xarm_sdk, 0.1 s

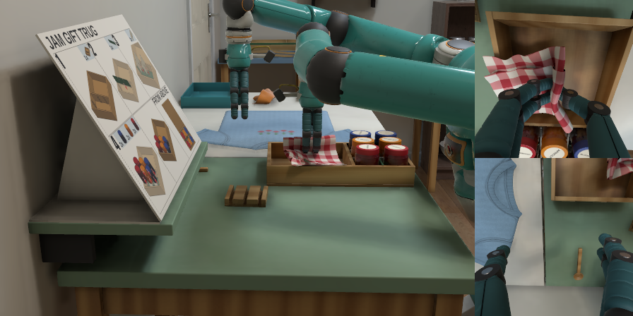R 591 -255 137, 1 -1 -100, -7 100 -1, 126, tips 0 -75 145, 12 73 147, -12 74 147. L 427 -160 65, 0 1 -100, -1 -100 -1, 0, tips 0 8 144, 12 -8 145, -12 -7 145. Base. Camera 505 1112 427, 6 -95 -29, -100 -6 -1
right.set_servo_cartesian([590.5, -255.1, 137.0, -179.6, 0.4, -176.0])
right.set_gripper_position(850)
right.move_thumb(0.0, -75.3, 145.4)
right.move_index(11.5, 73.3, 147.1)
right.move_middle(-11.5, 73.5, 146.7)
left.set_servo_cartesian([426.6, -160.3, 65.0, -179.7, 0.0, -0.4])
left.set_gripper_position(0)
left.move_thumb(0.0, 8.2, 143.7)
left.move_index(11.5, -8.3, 145.1)
left.move_middle(-11.5, -7.4, 145.2)
base.move(0.0, 0.0, 0.0)

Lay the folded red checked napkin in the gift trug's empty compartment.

right.set_servo_cartesian([590.5, -255.2, 136.9, -179.6, 0.4, -176.0])
right.move_thumb(0.0, -75.5, 145.9)
right.move_index(11.5, 73.7, 147.0)
right.move_middle(-11.5, 73.9, 146.6)
left.set_servo_cartesian([426.2, -183.4, 47.0, -179.9, -0.2, -0.4])
left.set_gripper_position(2)
left.move_thumb(0.0, 6.3, 142.7)
left.move_index(11.5, -6.6, 144.3)
left.move_middle(-11.5, -5.6, 144.3)
base.move(0.0, -0.1, 0.0)
